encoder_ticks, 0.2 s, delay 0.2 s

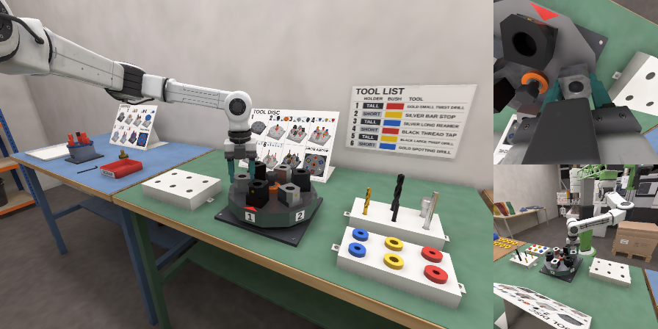R joints 9 78 102 90 -77 -78 89, 592 -402 118, 0 0 -100, 18 98 0, 52. Torso joints 554. Base. Camera -59 -325 415, 92 -13 -36, -16 -99 -4
2149,2930,3207,3067,1167,1158,3065,52,554,0,0,2048

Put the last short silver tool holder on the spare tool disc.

2150,2920,3211,3059,1176,1164,3069,67,554,0,0,2048
